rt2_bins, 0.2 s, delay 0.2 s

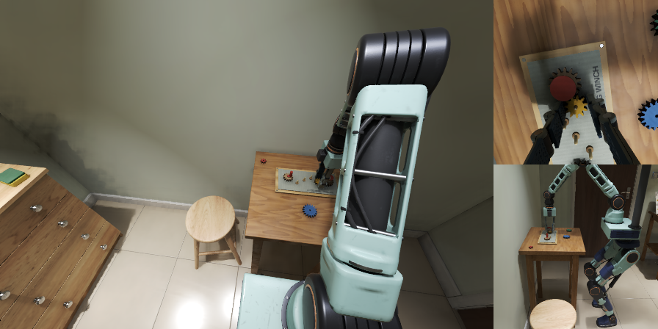R 513 -108 43, 0 0 -100, -100 -9 0, 37. Base. Camera -2 145 667, 67 9 -74, 13 -99 0

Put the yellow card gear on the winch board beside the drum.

0 127 128 128 129 128 125 195 128 128 128
